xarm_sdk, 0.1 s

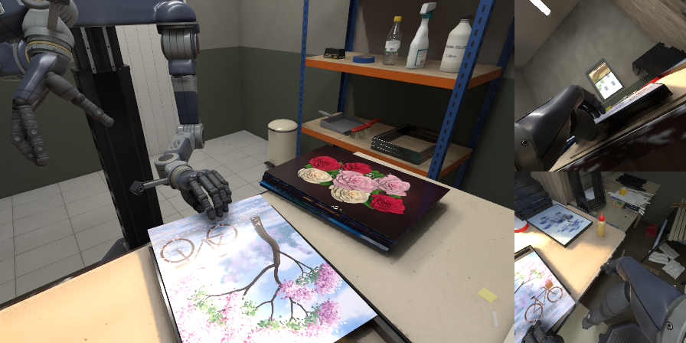R 480 -173 220, 39 33 -86, 26 -93 -24, 96, tips 15 -12 123, 21 106 124, 4 106 125, -13 107 122, -28 104 102. L 582 6 33, 86 1 -51, -51 -1 -86, 15, tips 14 -31 125, 21 -62 125, 4 -62 126, -12 -62 122, -28 -64 109. Camera 1017 -205 396, -70 53 -48, 61 79 -2
right.set_servo_cartesian([479.5, -172.5, 220.1, -164.6, -27.0, 8.7])
right.set_gripper_position(850)
right.move_thumb(14.9, -11.9, 123.1)
right.move_index(21.1, 105.6, 124.2)
right.move_middle(3.9, 106.2, 125.3)
right.move_ring(-12.6, 106.7, 121.6)
right.move_little(-28.1, 104.3, 102.2)
left.set_servo_cartesian([582.4, 5.8, 33.2, -120.5, 0.1, -89.1])
left.set_gripper_position(135)
left.move_thumb(14.0, -31.4, 124.6)
left.move_index(21.0, -61.6, 125.4)
left.move_middle(4.0, -61.6, 125.5)
left.move_ring(-12.3, -61.5, 121.8)
left.move_little(-27.8, -63.6, 109.2)

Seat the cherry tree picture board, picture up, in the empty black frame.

right.set_servo_cartesian([479.4, -172.5, 220.2, -164.7, -27.0, 8.7])
left.set_servo_cartesian([567.1, 8.1, 30.7, -125.0, 0.4, -89.1])
left.set_gripper_position(112)
left.move_thumb(14.4, -33.9, 123.6)
left.move_index(21.1, -61.5, 125.4)
left.move_middle(4.1, -61.5, 125.6)
left.move_little(-28.6, -63.1, 109.0)
